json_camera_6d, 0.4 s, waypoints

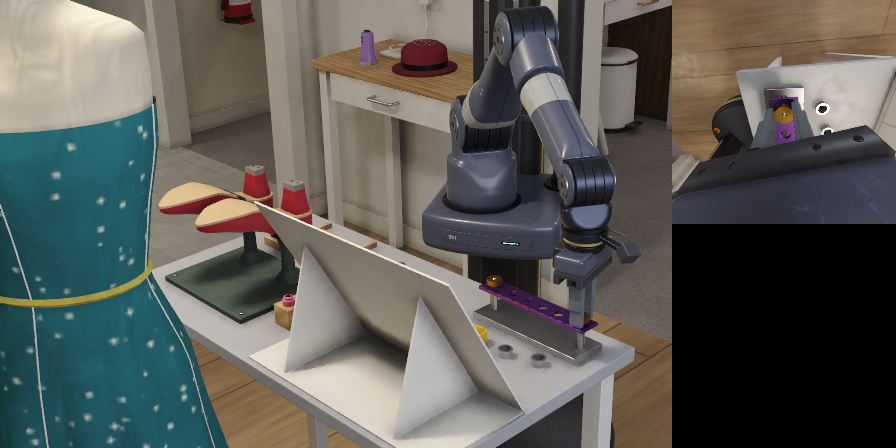R 384 142 1610, 6 92 40, -61 35 -71, 24. Camera 1663, -6 -92 -40
{"arm": {"position": [0.384, 0.142, 1.610], "rotation": [0.794, 0.198, -0.576, -0.605, 0.351, -0.714], "gripper": 0.024}}

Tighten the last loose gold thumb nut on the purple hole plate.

{"arm": {"position": [0.384, 0.142, 1.610], "rotation": [0.396, 0.344, -0.852, -0.916, 0.209, -0.341], "gripper": 0.019}}
